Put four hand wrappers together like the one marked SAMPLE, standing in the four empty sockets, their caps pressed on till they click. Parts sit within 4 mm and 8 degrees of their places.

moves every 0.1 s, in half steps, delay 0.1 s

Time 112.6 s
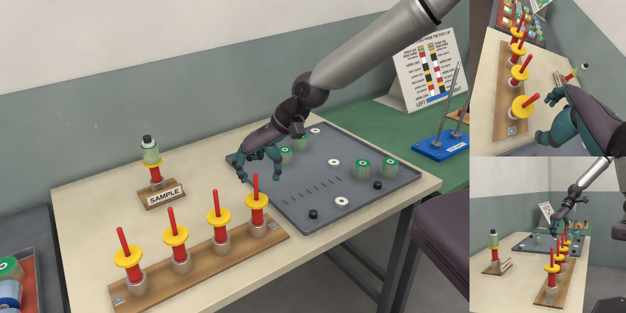C532 R507618422502600501401502515059t515509624i524583626m506583625r490541564l478541557e596509394

R552508645500516500500
R552512646499516502500r500499501l501499501
R553514649499516502500e511522567
R557516650499516502500e513526568
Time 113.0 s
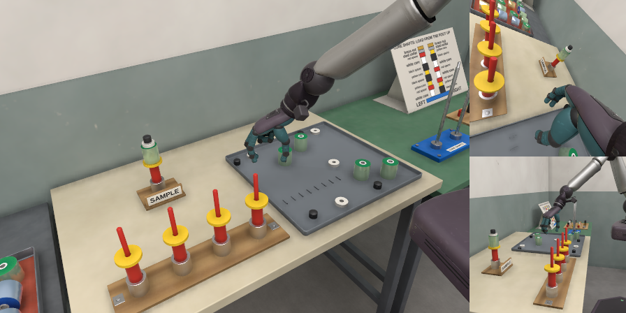C532 R514619444501600500403501524059t515510624i524583626m506583625r490540566l478540559e600511404

R557518648499516502500l500499501
R559522644499516502500
R554526637501516502500
R551530626502516501500
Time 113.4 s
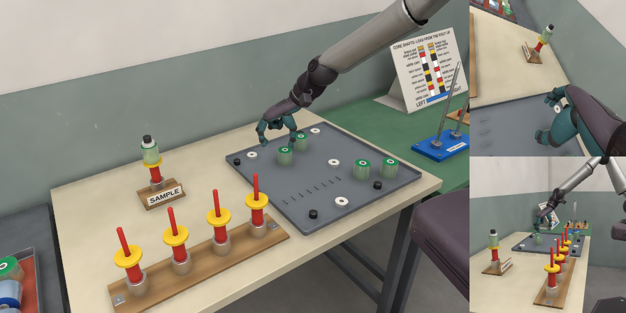C532 R523623468500600499405501532059t515510624i524583626m506583625r490540566l478539560e602515415

R541540600502512501500
R532546573500510500500
R520546541
R511540520
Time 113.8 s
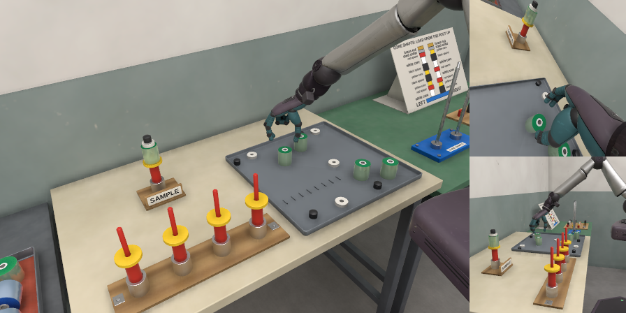C532 R529629483500600499408500538059t515510624i524583626m506583625r490540566l478539560e603521425

R507530506
R504520501
hold
hold
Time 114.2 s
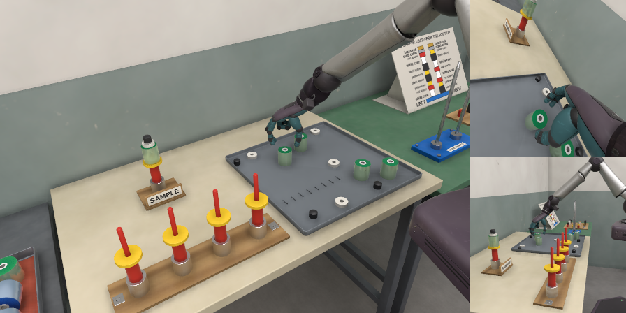C532 R529634485500600499408500539059t515510624i524583626m506583625r490540566l478539560e603525429

hold
hold
R504508499t500504500i499499500m500498500
R504518499t501510500i499496500m500495499r500500498l501501498
R504532501t500505500i500498500m500498500r500500499l501500500
